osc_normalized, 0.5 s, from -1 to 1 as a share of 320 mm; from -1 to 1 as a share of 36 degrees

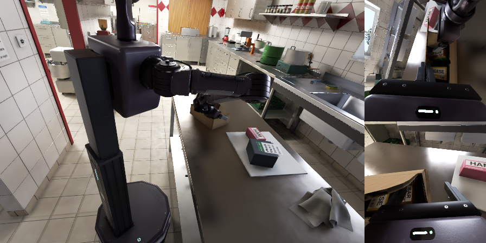R 536 -194 98, 85 -14 -51, -18 -98 -2, 100. L 510 -49 198, 55 -64 -54, -63 11 -77, 2. Base. Camera -288 -651 604, 62 57 -54, 72 -69 8

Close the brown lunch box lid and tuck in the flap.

[-0.170, -0.131, 0.110, 0.072, 0.198, 0.035, -0.82, 0.000, -0.001, 0.000, 0.000, 0.000, 0.000, 0.94, 0.000, 0.000, 0.000]
